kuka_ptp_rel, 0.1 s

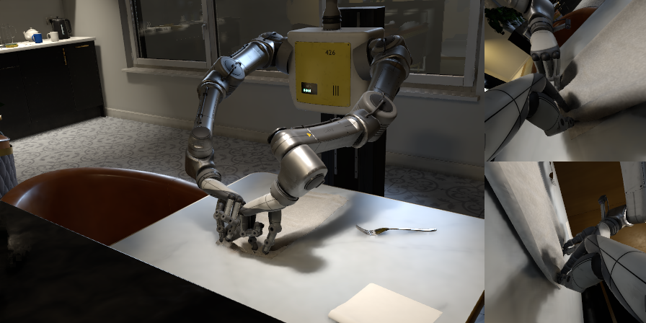R joints 91 7 -120 31 -149 -28 -135, 827 138 18, 60 28 -75, -13 96 25, 0, tips 17 43 134, 18 59 135, 7 49 68, -11 47 60. L joints 67 30 -35 38 89 -76 -80, 820 238 17, 16 0 -99, -8 100 -2, 4, tips 16 -36 134, 17 -65 136, 7 -47 75, -11 -45 67. Torso joints 602. Camera 1631 878 588, -72 -61 -33, -62 78 -6

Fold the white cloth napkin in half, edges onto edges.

R: PTP_REL {A1 0.01, A2 0.03, A3 0.02, A4 0.06, A5 0.02, A6 0.02, A7 -0.04}
L: PTP_REL {A1 0.13, A2 -0.05, A3 0.04, A4 -0.42, A5 0.03, A6 -0.06, A7 -0.30}
L: GRIP(30.4)
L: SET_thumb({thumb_x -0.1, thumb_y 4.1, thumb_z -0.2})
L: SET_index({index_x -0.2, index_y -2.7, index_z -1.3})
L: SET_middle({middle_x 0.0, middle_y -0.9, middle_z 0.9})
